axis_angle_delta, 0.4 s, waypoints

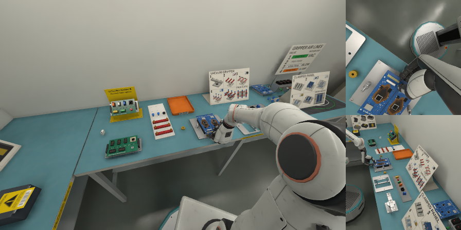R 606 63 45, 66 41 -63, -54 -33 -77, 0, tips 21 55 175, 34 76 178, 9 75 177, -14 57 88, -30 57 79. Base. Head 18 42. Camera 20 183 667, 70 23 -67, 31 -95 0

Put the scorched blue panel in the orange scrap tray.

position: 0.0 0.0 0.4; rotation: 0.52 -0.85 0.01 4.8; thumb: 0.4 3.2 -1.5; index: -0.4 -1.6 -0.7; middle: -0.1 -1.4 -0.8; ring: 0.0 0.2 -0.6; little: 0.0 0.2 -0.5
base: 0.0 0.0 0.0
